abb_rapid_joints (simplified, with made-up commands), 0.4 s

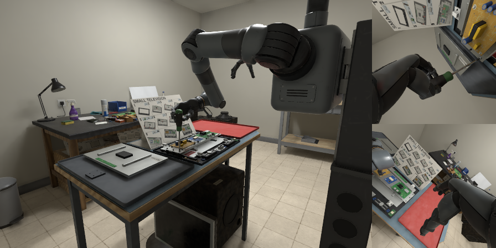R joints 6 85 23 112 -89 81 -172, 466 -311 383, 0 0 -100, 96 28 0, 96, tips 17 -13 122, 29 106 123, 6 107 125, -18 107 121. L joints 100 24 -118 94 78 -115 80, 522 164 190, -41 86 -31, -91 -41 8, 22, tips 17 -27 123, 25 -65 125, 6 -66 124, -14 -61 121. Torso joints 737. Base. Camera -131 809 370, 67 -71 -22, -73 -69 -1
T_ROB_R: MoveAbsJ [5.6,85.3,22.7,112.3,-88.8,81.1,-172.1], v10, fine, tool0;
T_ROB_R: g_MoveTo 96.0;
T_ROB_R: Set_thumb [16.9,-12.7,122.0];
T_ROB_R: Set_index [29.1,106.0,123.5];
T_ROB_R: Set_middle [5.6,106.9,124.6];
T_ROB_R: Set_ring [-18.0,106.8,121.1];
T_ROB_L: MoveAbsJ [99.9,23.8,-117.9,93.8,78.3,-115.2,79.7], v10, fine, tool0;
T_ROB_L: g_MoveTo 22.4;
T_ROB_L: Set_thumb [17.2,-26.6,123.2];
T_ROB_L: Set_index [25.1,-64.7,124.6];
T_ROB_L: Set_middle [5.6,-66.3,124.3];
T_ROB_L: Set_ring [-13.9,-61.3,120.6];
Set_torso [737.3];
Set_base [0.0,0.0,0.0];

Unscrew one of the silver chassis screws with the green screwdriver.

T_ROB_R: MoveAbsJ [5.4,85.2,22.6,112.5,-89.0,80.9,-172.0], v10, fine, tool0;
T_ROB_R: Set_thumb [16.8,-12.6,122.0];
T_ROB_L: MoveAbsJ [100.4,23.5,-118.6,94.0,78.5,-114.4,79.8], v10, fine, tool0;
T_ROB_L: g_MoveTo 7.4;
T_ROB_L: Set_thumb [22.0,-61.1,109.1];
T_ROB_L: Set_index [24.2,-46.1,118.2];
T_ROB_L: Set_middle [5.6,-52.3,118.5];
T_ROB_L: Set_ring [-13.9,-57.7,119.1];
Set_torso [738.9];
